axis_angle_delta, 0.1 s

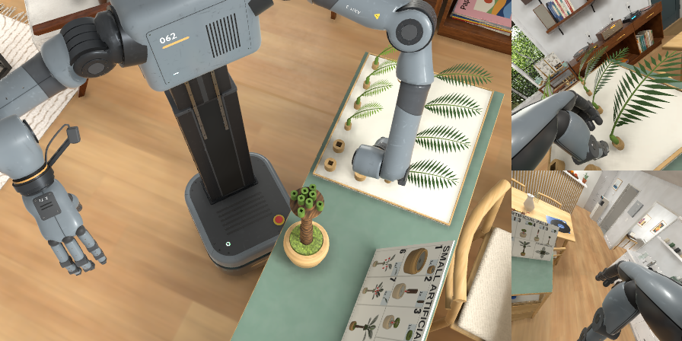R 423 -360 556, 0 0 -100, 100 0 0, 96, tips 17 -13 122, 29 106 123, 6 107 125, -18 107 121. L 393 378 103, 5 8 -100, 57 -82 -3, 28, tips 17 -24 124, 26 -69 125, 6 -69 124, -13 -40 67. Base. Camera 867 -143 1417, -43 12 -89, 42 90 -8

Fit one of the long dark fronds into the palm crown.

right position: 0.0 0.0 0.0; thumb: 0.0 0.0 0.0
left position: 0.3 0.5 -2.2; rotation: -0.60 0.42 -0.68 0.1; gripper: 2.7; thumb: 0.0 -0.1 0.0; index: 0.0 0.0 0.0; middle: 0.0 0.1 0.0; ring: 0.0 0.0 0.0
base: 0.0 0.0 0.0
